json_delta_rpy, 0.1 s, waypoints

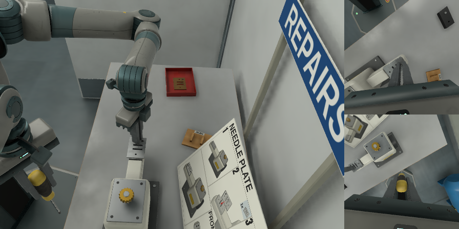R 397 -139 292, 0 0 -100, -42 -91 0, 29. L 497 162 125, 0 1 -100, 20 98 1, 8. Base. Camera 724 -343 870, -15 64 -75, 96 27 4

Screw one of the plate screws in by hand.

{"right": {"position": {"x": 0.0, "y": 0.3, "z": 0.3}, "grip": 0.00}, "left": {"position": {"x": -0.4, "y": -0.1, "z": 0.1}, "rotation": {"roll": 0.0, "pitch": 0.1, "yaw": -25.0}, "grip": 0.04}, "base": {"forward": 0.6, "left": -0.2, "turn_left": 0.0}}
